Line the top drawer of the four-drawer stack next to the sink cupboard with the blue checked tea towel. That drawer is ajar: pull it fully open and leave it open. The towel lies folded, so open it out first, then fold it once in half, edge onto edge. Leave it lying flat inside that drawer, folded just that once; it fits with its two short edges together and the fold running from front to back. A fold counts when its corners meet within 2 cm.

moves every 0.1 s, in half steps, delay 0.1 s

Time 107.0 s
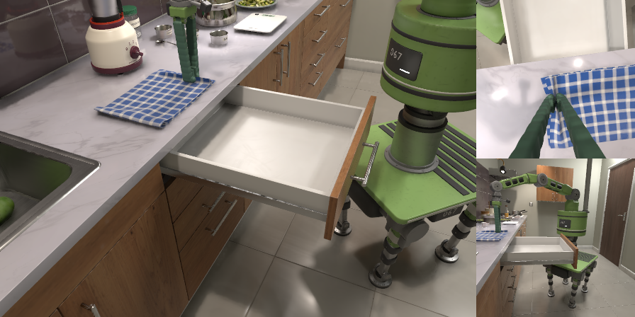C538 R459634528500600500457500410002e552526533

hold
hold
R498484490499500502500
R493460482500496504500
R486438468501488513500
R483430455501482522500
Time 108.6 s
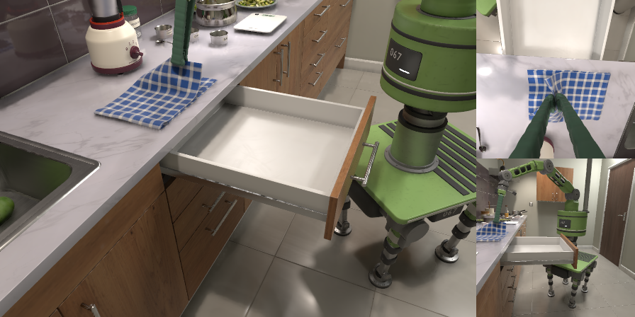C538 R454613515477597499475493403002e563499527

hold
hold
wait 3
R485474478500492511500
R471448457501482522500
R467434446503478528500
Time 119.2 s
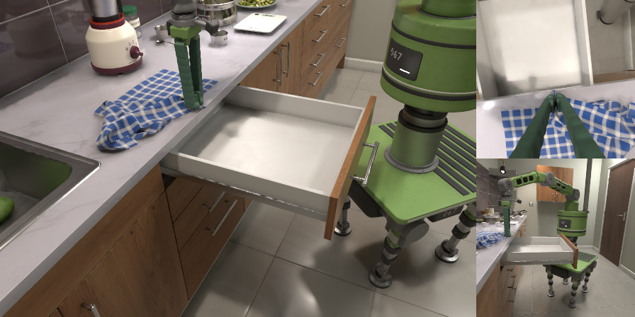C538 R466634486499600501457500410001e556527511

R482442466500486515500
R478442460500480524500
R475446456501478527500
R476448455501478527500
R475448456501478529500
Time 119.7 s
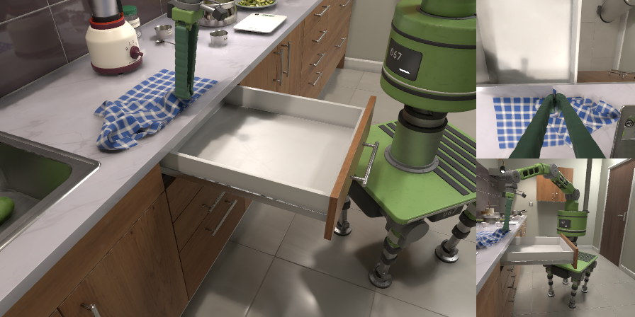C538 R460620476481598500472494404001e562511507

R474450454501478529500
R474454449501478527500
R473462447501478527500
R468470442502478529500
R466478439502478529500
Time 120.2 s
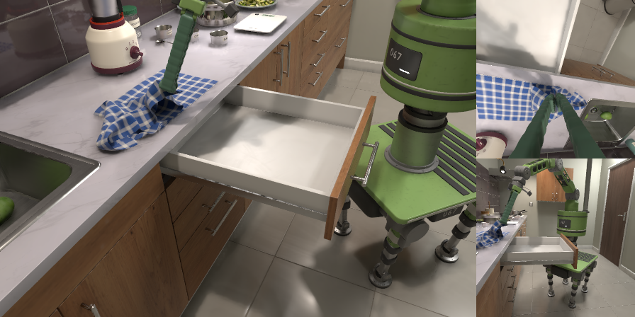C538 R453608463457590494494491401001e570497503

R463492429501478529500
R459504423501478529500
R456514417501478529500
R453518412501478529500
R452524411501478529500
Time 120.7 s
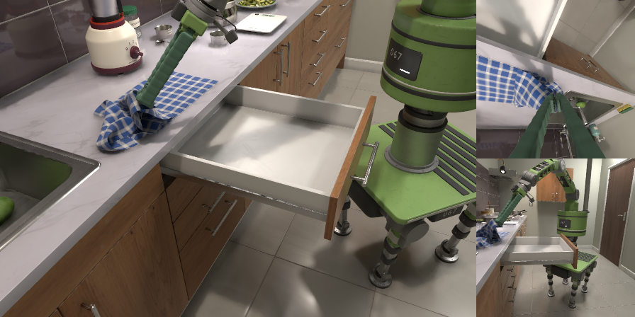C538 R442607442438577485517494402001e571501496

R453526414501480529500
R456538417498482525500
R457548424498486519500
R459562438499492513500
R463570451
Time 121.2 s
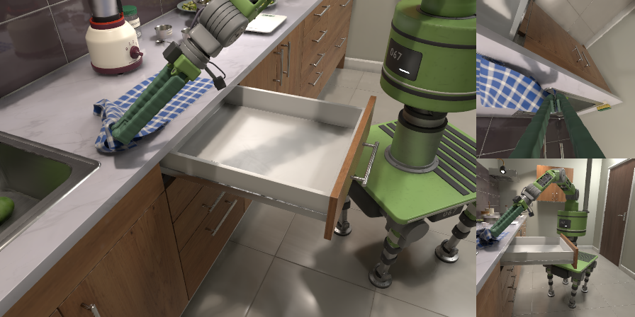C538 R431618420427563474533500406001e567522487

R473568471
R486558487498500504539
R493532497
hold
hold
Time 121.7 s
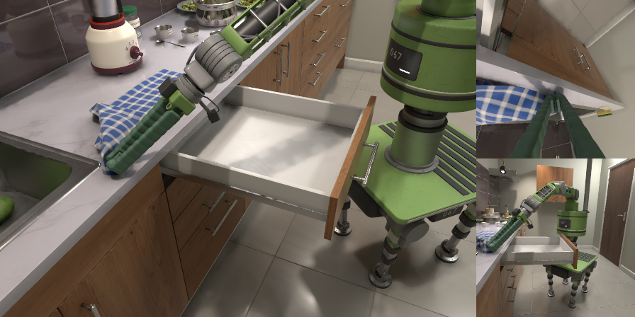C538 R427631414426562474533500406001e566546483

hold
hold
hold
hold
hold
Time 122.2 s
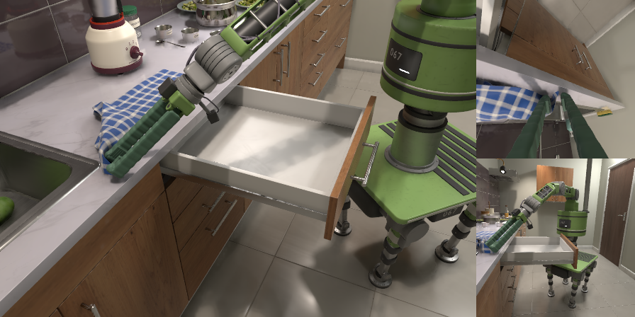C538 R427631414426561474533500406034e566547484

hold
R504496502
R518470508
R537440516501500498500
R549430537500504491500
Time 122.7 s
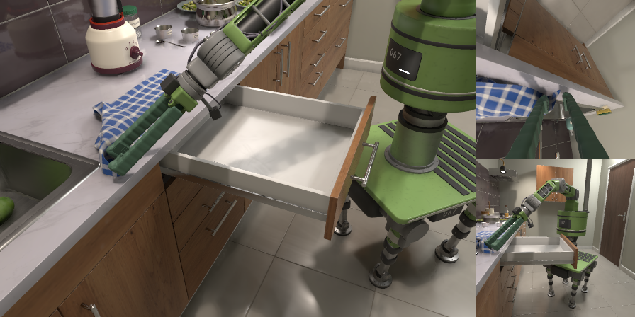C538 R429627415425561473533500406040e566541484

R554444561500512485500
R551460583501518478500
R551470597501520472500
R551476603500522470500
R552478601499522467500
